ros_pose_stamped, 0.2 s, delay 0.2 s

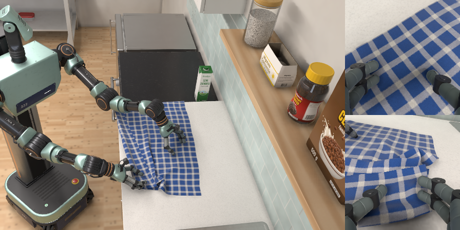R 778 27 930, 63 61 -48, 75 -65 16, 44, tips 0 -32 145, 12 30 146, -12 30 146. L 788 291 930, 57 12 -81, 8 -99 -9, 70, tips 0 45 145, 12 -43 147, -12 -42 147. Camera 1348 -702 2194, -38 62 -68, 80 59 9
right_pose: {position: {x: 0.7777, y: 0.0272, z: 0.9301}, orientation: {x: -0.766, y: -0.395, z: -0.486, w: 0.145}}
right_gripper: {position: 0.0443}
right_thumb: {thumb_x: 0.0000, thumb_y: -0.0315, thumb_z: 0.1453}
right_index: {index_x: 0.0115, index_y: 0.0300, index_z: 0.1464}
right_middle: {middle_x: -0.0115, middle_y: 0.0297, middle_z: 0.1460}
left_pose: {position: {x: 0.7884, y: 0.2909, z: 0.9301}, orientation: {x: -0.951, y: -0.022, z: -0.303, w: 0.056}}
left_gripper: {position: 0.0700}
left_thumb: {thumb_x: 0.0000, thumb_y: 0.0445, thumb_z: 0.1452}
left_index: {index_x: 0.0115, index_y: -0.0429, index_z: 0.1467}
left_middle: {middle_x: -0.0115, middle_y: -0.0424, middle_z: 0.1469}

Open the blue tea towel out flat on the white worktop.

right_pose: {position: {x: 0.7965, y: 0.0298, z: 0.9278}, orientation: {x: -0.777, y: -0.376, z: -0.486, w: 0.136}}
right_gripper: {position: 0.0446}
right_thumb: {thumb_x: 0.0000, thumb_y: -0.0317, thumb_z: 0.1452}
right_index: {index_x: 0.0115, index_y: 0.0301, index_z: 0.1463}
right_middle: {middle_x: -0.0115, middle_y: 0.0305, middle_z: 0.1471}
left_pose: {position: {x: 0.8146, y: 0.3013, z: 0.9263}, orientation: {x: -0.932, y: -0.026, z: -0.355, w: 0.071}}
left_gripper: {position: 0.0707}
left_thumb: {thumb_x: 0.0000, thumb_y: 0.0450, thumb_z: 0.1455}
left_index: {index_x: 0.0115, index_y: -0.0427, index_z: 0.1468}
left_middle: {middle_x: -0.0115, middle_y: -0.0426, middle_z: 0.1469}
